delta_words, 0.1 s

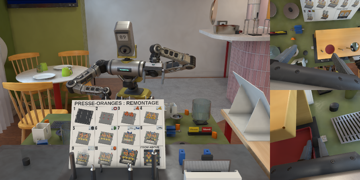R -228 725 1577, -4 66 -75, -100 -1 4, 21. L 106 451 1522, -9 96 -28, -95 0 32, 110. Base. Camera 762, -1 31 95, 100 2 0

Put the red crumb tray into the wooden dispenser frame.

R right 5 down 2 away 4 tipaway 0 close 11 L right 0
